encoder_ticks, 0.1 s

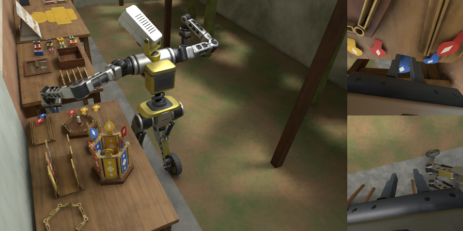R joints 58 83 -32 106 94 -116 -62, 345 -436 296, 0 0 -100, -100 9 0, 39. L joints 90 117 -112 87 108 -56 -56, 219 627 77, 32 -10 -94, 30 95 1, 23. Torso joints 373. Base. Camera -1370 711 1233, 65 -42 -63, -50 -86 5
2713,2992,1680,3258,3119,726,1337,39,3077,3385,776,3044,3277,1412,1412,23,373,0,0,2048

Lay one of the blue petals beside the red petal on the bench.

2713,2992,1680,3257,3119,725,1337,39,3092,3365,727,3022,3296,1435,1365,19,373,0,0,2048
